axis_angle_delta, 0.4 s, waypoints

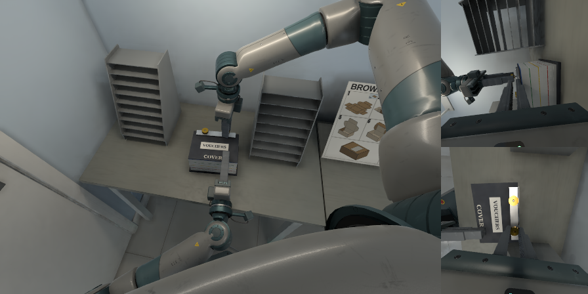R 558 -191 126, 0 0 -100, 83 -56 0, 22. L 464 -157 110, 92 -40 1, 1 -1 -100, 10. Base. Camera 121 -24 711, 53 -18 -83, -31 -95 0

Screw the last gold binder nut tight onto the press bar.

right position: 0.1 -0.1 -0.5; rotation: -0.53 -0.84 0.15 0.1; gripper: 0.0
left position: -0.1 0.1 -0.3; rotation: 0.27 0.66 0.70 0.8; gripper: 1.1
base: 0.0 0.0 0.0
